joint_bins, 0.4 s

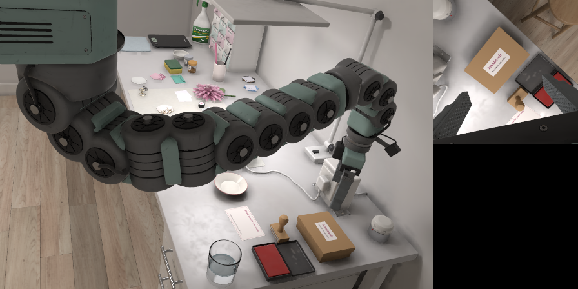R joints 41 34 -26 2 10 -35 50, 749 -16 202, -2 0 -100, -59 -81 1, 110. Torso joints 283. Base. Camera 96 -648 851, 35 75 -56, 93 -33 14

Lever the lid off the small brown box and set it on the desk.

115 127 129 118 124 142 224 255 128 128 128 128
